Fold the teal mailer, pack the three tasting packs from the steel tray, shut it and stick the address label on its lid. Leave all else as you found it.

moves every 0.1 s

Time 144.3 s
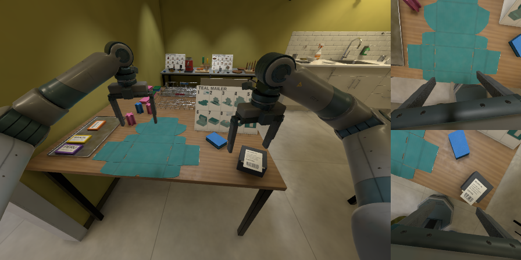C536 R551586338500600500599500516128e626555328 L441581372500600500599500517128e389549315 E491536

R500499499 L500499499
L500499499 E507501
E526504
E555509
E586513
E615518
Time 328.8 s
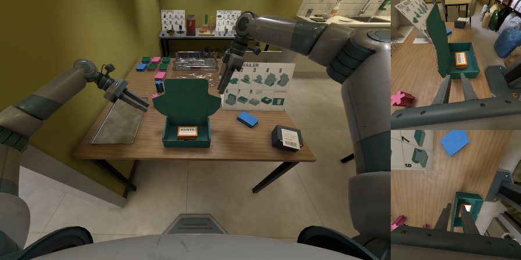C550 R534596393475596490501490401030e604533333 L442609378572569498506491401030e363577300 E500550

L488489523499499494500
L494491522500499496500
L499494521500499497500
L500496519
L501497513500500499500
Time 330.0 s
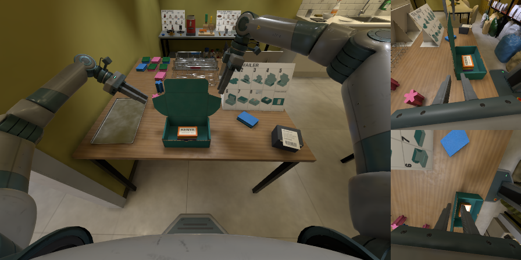C550 R534596393475596490501490401030e604533333 L439606389577564498506490401030e369576307 E500550

hold
R500507497 L508506500500501500500
R500515496 L516512502
R500522496500501500500 L522517503500502500500
R499523496 L523516503500502500500
R498522497 L521515501
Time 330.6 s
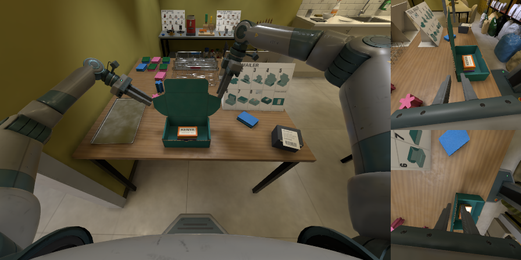C550 R533602392475596490500489401030e605536333 L445612390577564497504490401030e372579310 E500550

R497520496 L520513500
R496518497e496508503 L517512499
R496514497 L514509499
R497510498 L510507499
R498507498 L507505498
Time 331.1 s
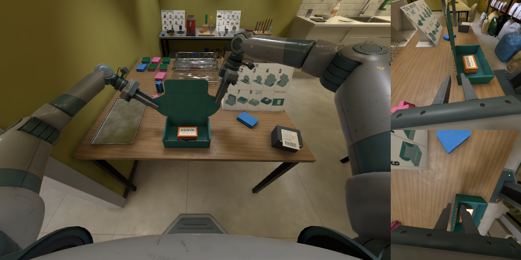C550 R532611391475596490500490401030e605540334 L452618390577564496504490401030e376583311 E500550

hold
hold
hold
R501499498500500500470 L500499499500500500470
hold
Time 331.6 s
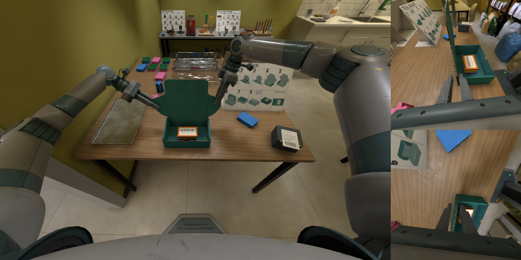C550 R531612391475596490500489401010e605540334 L453619390577564496504490401005e376583311 E500550

hold
L501499499
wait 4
R502499499
hold
hold
R501499497500505500500 L501498498501498500500
R501499495500509500500 L501498496501495501500
R500499494500512499500 L501497495500492501500
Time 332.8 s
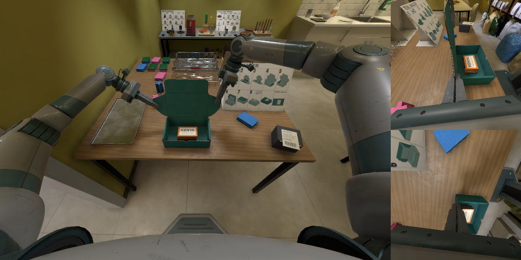C550 R531612391475596491496490401002e606540333 L453618390577564498506490401002e375583310 E500550

R499499493500514499500 L502497495500489501500e484498487
R499499492500516499500 L501498494500485502500
R498499492500518498500 L501498493500483502500
R498499491500520498500 L502498492500481502500
R498499491500521498500e503489497 L503498492500479502500
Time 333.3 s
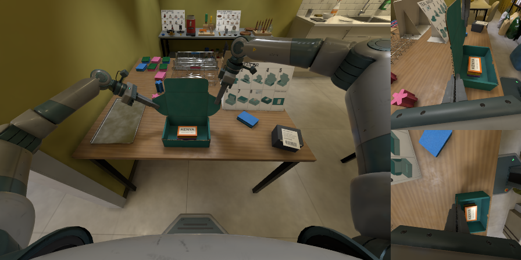C550 R531610388475597498471490405002e610536331 L453617388573566516529491405002e365581301 E500550

R498499491500522498500 L504498492500478502500
R497499491500523498500 L504498492499478502500
R497499491499523498500 L504499492499478502500
R496499492499523498500 L504499492499478502500
R496500492499523498500 L505499492499478503500
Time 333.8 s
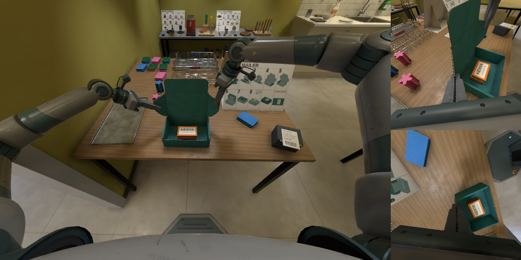C550 R529611385479598506441492420002e611531330 L455617385562568540560492420002e358578294 E500550

R495500492500523498500 L505499493499478503500
R495499493500523497500 L506499494499478503500
R494499493499523497500 L506499494499478502500
R494499494499523498500e485487503 L507499495498478502500
R494499494499523498500 L507499496499478502500
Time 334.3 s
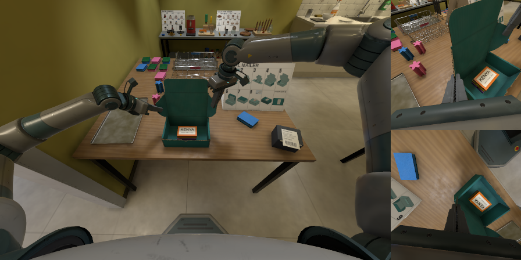C550 R526610382486598512417495445002e607526330 L457617382543570558583495445003e360580295 E500550

R494499495500523498500 L508499496499478503500
R494499495500523497500 L508499496499478502500
R493499496500523497500 L508499496499478502500e529510528
R493499497500522497500 L508500496499478502500
R493499498500521498500 L507500497499478502500
